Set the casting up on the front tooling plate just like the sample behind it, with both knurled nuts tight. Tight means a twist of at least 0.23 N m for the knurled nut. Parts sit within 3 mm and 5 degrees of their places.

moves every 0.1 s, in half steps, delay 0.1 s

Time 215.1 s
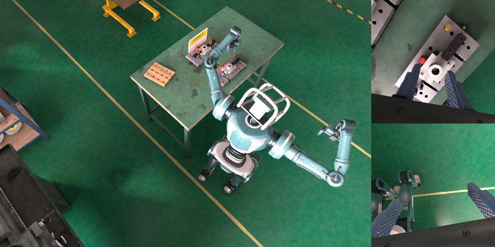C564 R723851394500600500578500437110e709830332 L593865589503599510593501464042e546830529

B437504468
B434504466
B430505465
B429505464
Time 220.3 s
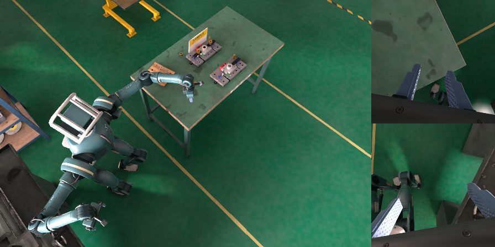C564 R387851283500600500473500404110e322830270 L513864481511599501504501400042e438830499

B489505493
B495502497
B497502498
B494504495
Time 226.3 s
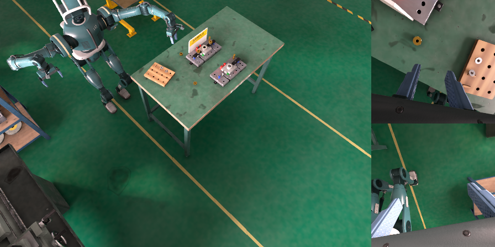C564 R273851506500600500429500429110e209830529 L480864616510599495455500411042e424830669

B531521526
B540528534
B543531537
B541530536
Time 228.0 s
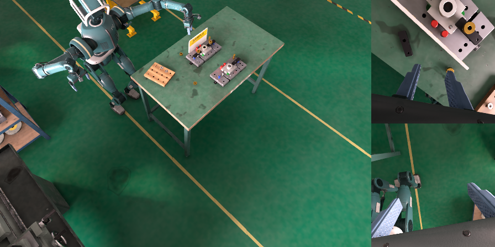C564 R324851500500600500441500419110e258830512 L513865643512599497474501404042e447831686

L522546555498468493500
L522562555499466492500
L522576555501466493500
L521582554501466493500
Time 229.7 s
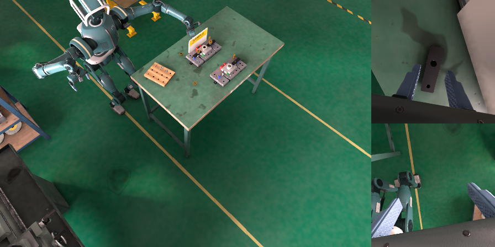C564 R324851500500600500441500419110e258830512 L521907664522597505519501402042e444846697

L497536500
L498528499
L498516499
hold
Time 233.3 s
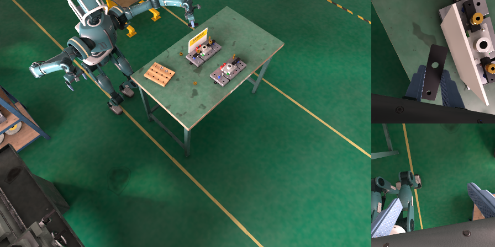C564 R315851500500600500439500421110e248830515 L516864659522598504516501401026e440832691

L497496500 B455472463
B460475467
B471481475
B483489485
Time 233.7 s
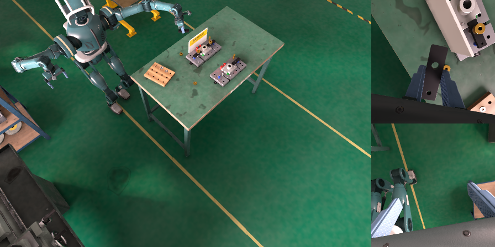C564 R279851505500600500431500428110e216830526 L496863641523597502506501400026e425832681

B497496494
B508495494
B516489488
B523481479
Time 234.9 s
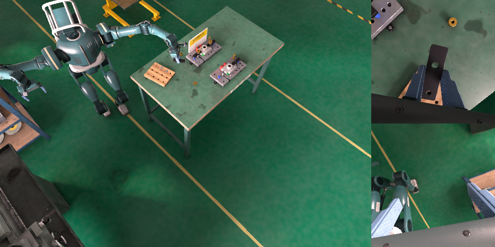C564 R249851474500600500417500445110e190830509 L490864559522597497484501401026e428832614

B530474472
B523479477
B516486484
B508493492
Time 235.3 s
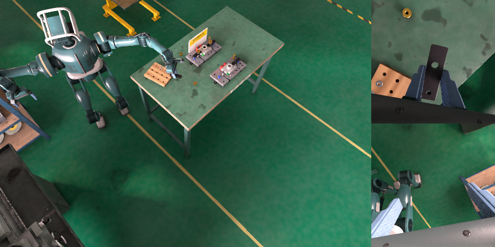C564 R236851461500600500412500452110e181830501 L484864526522597495475501403026e428832586

B504498499
B505497505
B512494510
B519490514
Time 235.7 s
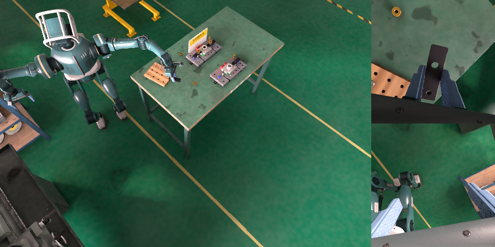C564 R235850459500600500412500453110e180830498 L483863522522597495475500403026e427832581

B525488517
B531485522
B536482526
B542479530
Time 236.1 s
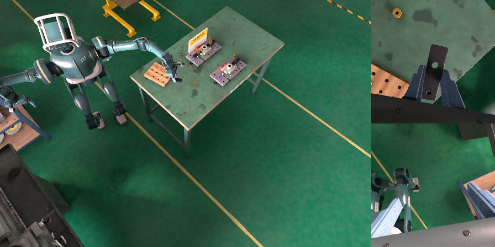C564 R241851445500600500414500448110e184830482 L486863520522597496479500402026e427832577

B546477534
B551476537
B554474540
B559473542
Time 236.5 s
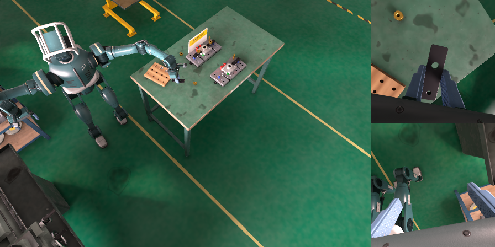C564 R254851419500600500420500440110e194830450 L491863518523597498489501401026e427832569

B562471545
B564470546
B566469548
B568469549
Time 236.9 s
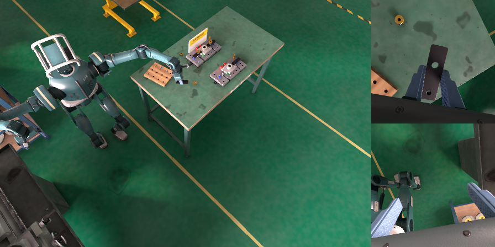C564 R276851387500600500428500430110e213830410 L498863515523597501502501400026e428832557

B567469549
B568468550
B568468550
B567469548
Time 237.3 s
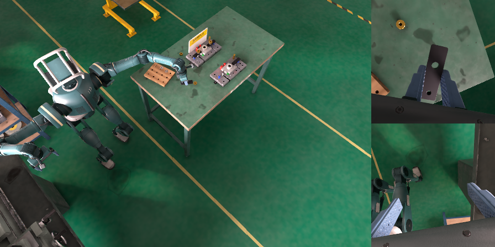C564 R305851355500600500439500421110e239830369 L506863514522597504516501401026e431832545

B564470546
B562471545
B559472543
B557473542
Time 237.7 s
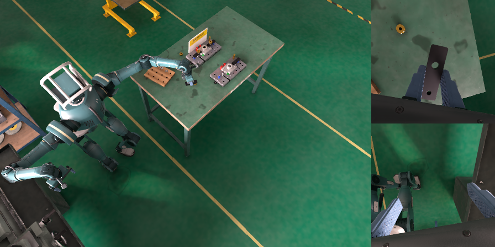C564 R337851328500600500451500413110e270830333 L514863513521597507530501405026e435832534

B552475538
B548477535
B543480531
B538481529
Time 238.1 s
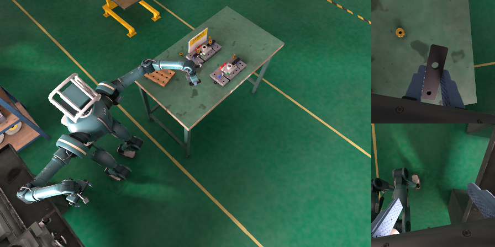C564 R367851309500600500461500408110e299830307 L521863514520597510541501409026e440832526

B533484525
B527486520
B521489515
B515492511
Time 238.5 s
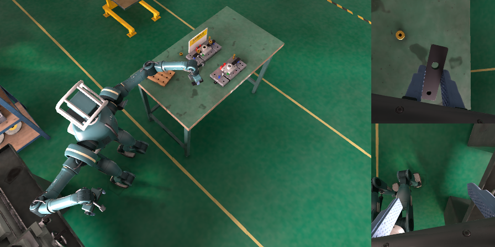C564 R386851300500600500468500405110e319830292 L525863515520597511547501412026e443832521

B509496507
B504498503
B504498503
B509495507
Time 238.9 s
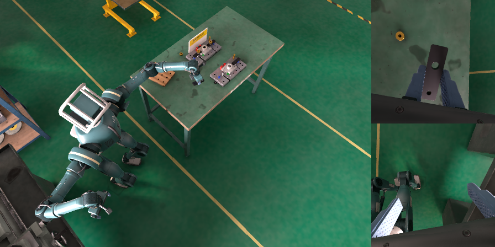C564 R393851297500600500470500405110e326830287 L527864516519597512549501413026e445832519

B516492512
B523488516
B529485521
B534482525
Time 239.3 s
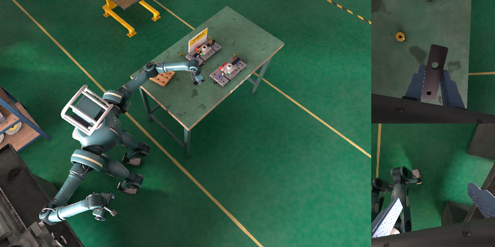C564 R401851293500600500473500404110e335830282 L528863516519597512552500415026e446832517

B538481529
B544478532
B549476536
B552474538
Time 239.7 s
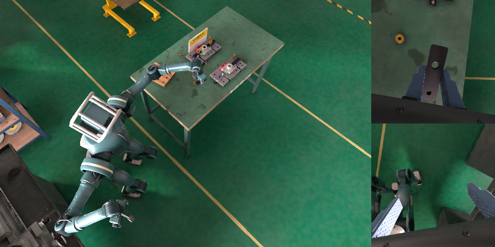C564 R424851285500600500481500402110e359830268 L532863518518597514559500419026e450832512

B556472542
B560471544
B563470546
B565469548
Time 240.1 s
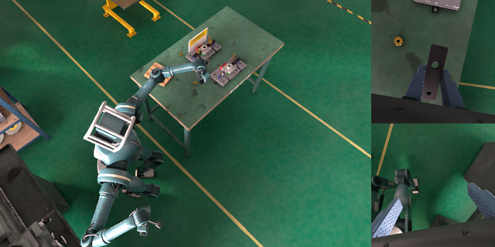C564 R459851276500600500493500400110e396830251 L538863520516597516568501427026e458832504

B566468549
B567468549
B568468549
B568468550
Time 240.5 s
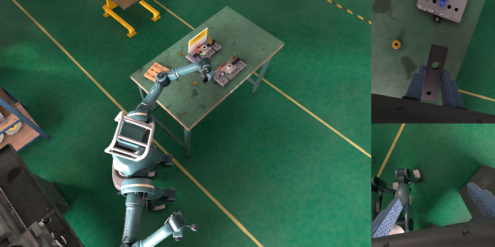C564 R501851271500600500507500400110e443830238 L545863524514597518578501437026e467832497

B566468549
B564469548
B563469546
B560471544
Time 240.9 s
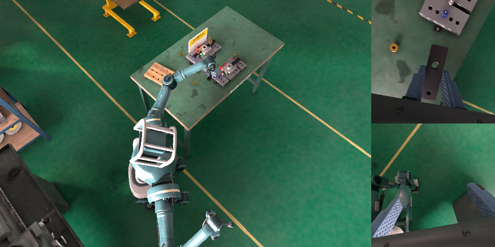C564 R544851273500600500522500402110e491830231 L551863529511597520586501449026e478832491

B558472542
B553474539
B549476536
B545478534
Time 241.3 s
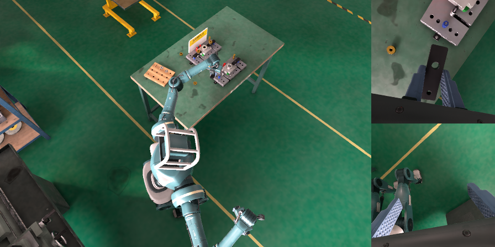C564 R581851279500600500534500406110e533830231 L556863534508597521592501460026e488832488

B540480530
B534482525
B528485521
B523488517
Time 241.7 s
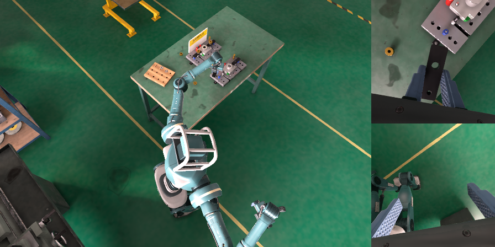C564 R607851286500600500542500409110e564830234 L559864538506597522595501469026e496832486

B517491513
B511494508
B505498504
B504499504
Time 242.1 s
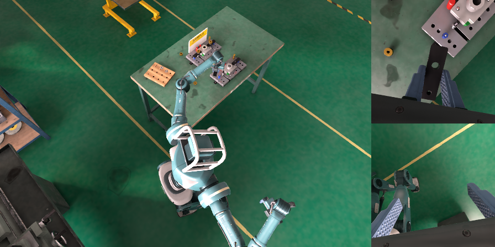C564 R618851290500600500546500411110e577830237 L560864540506597522596501473026e499832485

B509497511
B518493521
B527490530
B535488538
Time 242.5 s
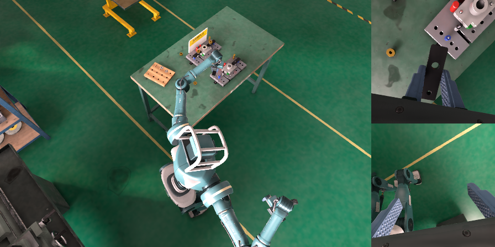C564 R623851294501600500548500413110e585830239 L558863542505597522597500476026e499832485

B543486546
B548485552
B554484559
B559482565
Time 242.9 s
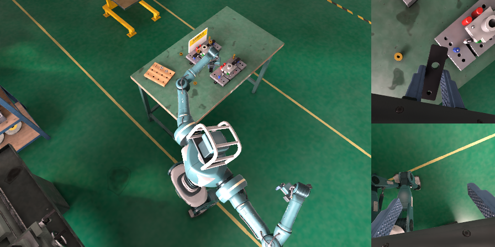C564 R648851313500600500559500419110e616830253 L551863550502597523599501488026e499832486

B563481569
B567480573
B569480575
B569480575
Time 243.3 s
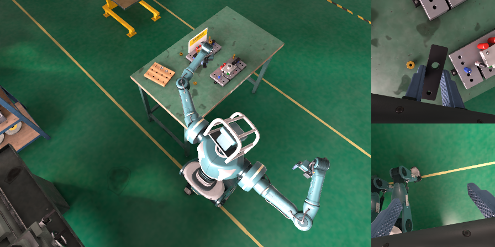C564 R680851347500600500574500433110e661830283 L537863560498597523600501509026e499832487

B569480576
B569480576
B567481573
B563482569
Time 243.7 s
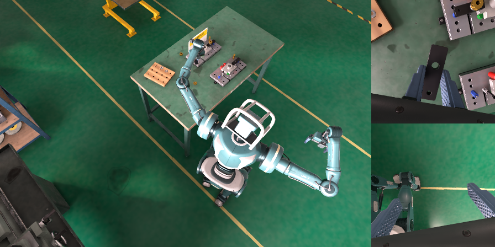C564 R706851393500600500587500451110e702830325 L520863568492597522595501531026e499832489

B559482565
B554483560
B550484555
B543486548
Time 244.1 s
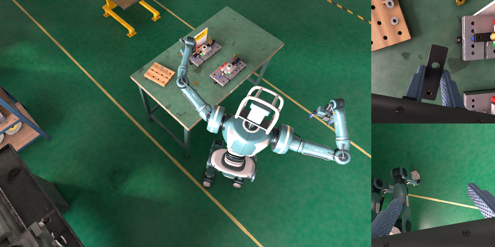C564 R721851436500600500595500469110e729830369 L503863572489597520588501548026e499832490

B536489540
B528491532
B521493523
B513495514
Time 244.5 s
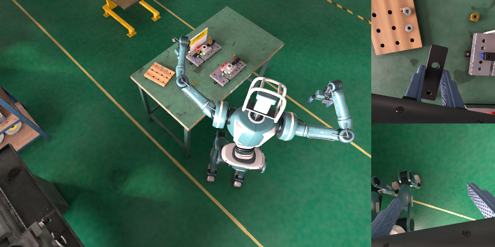C564 R725851465500600500598500481110e742830399 L493863573486597518581501559026e498832491

B507498507
B510501512
B524504527
B541507544
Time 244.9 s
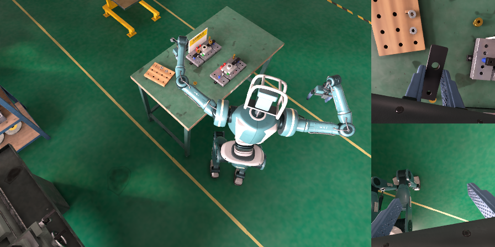C564 R725851472500600500599500485110e744830408 L489863572485597518579501562026e498832491

B552510554
B554511557
B549510553
B540507544
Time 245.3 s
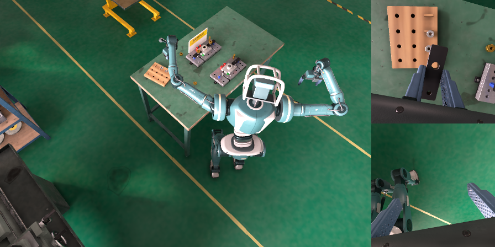C564 R715851509500600500600500499110e744830447 L467864574483597515569501572026e488832494

B524504526
hold
hold
hold
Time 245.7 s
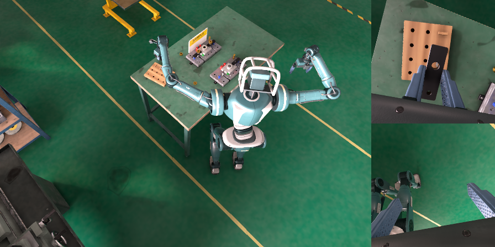C564 R707851530500600500600500508110e740830471 L454864572482597513562501578026e481832495

hold
hold
hold
hold
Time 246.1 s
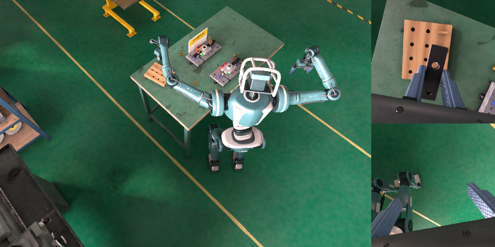C564 R707851528500600500600500507110e741830470 L454863572482597514563501578026e481832494

hold
L521502499500508500500
L544506497500516500500
L569510498500526500500
L585516498500534500500
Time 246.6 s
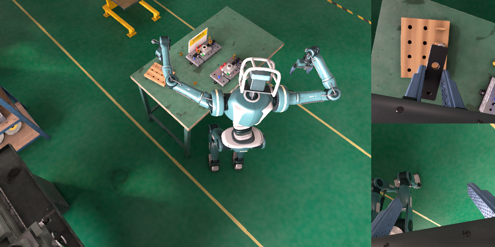C564 R707851528500600500600500508110e741830470 L459864572482597515567501574026e480832493

L596520497500540500500
L598520495498540499500
L599518494498540499500
L599516494498538499500
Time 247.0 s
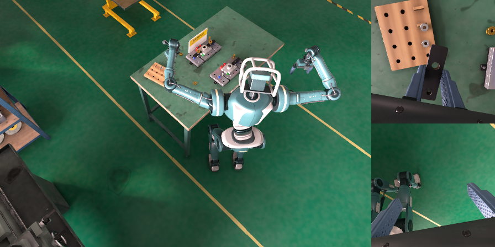C564 R707851528500600500600500508110e741830470 L478868571487597519584501554026e478835489

L600514492501538498500
L601514491501540498500e502498504
L600518492498540499500e505496512
L603518495498540499500
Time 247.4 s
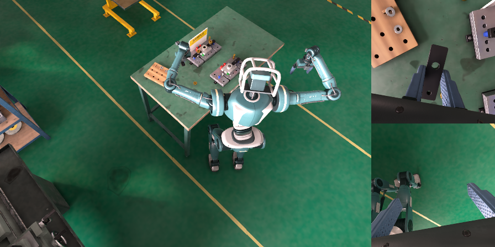C564 R707851528500600500600500508110e741830470 L499872569493597522596501528026e478836488

L602520496500540500500
L599520497501538498500
L602522496501538498500
L603522495500540500500
